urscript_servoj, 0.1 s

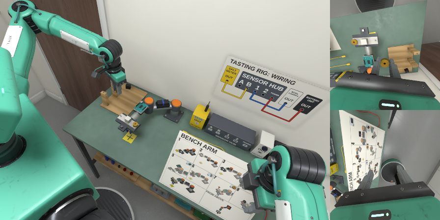R joints 144 79 -122 114 -73 106 -93, 440 -460 367, -1 0 -100, -81 -59 1, 70. L joints 120 49 -109 123 -73 82 67, 468 202 290, 2 0 -100, 5 100 0, 25. Torso joints 697. Base. Camera 140 -346 880, 52 39 -76, 69 -72 10
servoj([2.5094, 1.3860, -2.1358, 1.9821, -1.2774, 1.8439, -1.6159]) # right
rq_move(92) # right
servoj([2.0920, 0.8581, -1.9110, 2.1471, -1.2747, 1.4398, 1.1643]) # left
rq_move(198) # left
set_torso([0.697])
set_base([0.000, 0.000, 0.0000])

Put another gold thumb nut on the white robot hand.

servoj([2.5093, 1.3848, -2.1357, 1.9810, -1.2766, 1.8435, -1.6160]) # right
servoj([2.0966, 0.7896, -1.9418, 2.1930, -1.2719, 1.3739, 1.6059]) # left
rq_move(255) # left
set_base([0.000, 0.000, -0.0003])
